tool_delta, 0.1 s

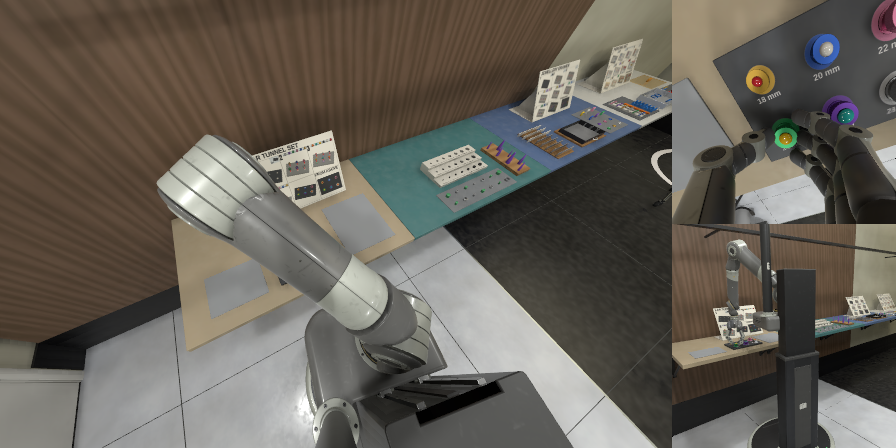R -198 829 368, 0 100 -1, 100 0 1, 26, tips 0 -24 175, 30 18 177, 0 26 178, -30 20 177. Base. Camera 871, 0 82 57, 100 0 0

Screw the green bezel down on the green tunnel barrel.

R500500500499501555485t500504499i500500500m500494499r500500500 B500500500
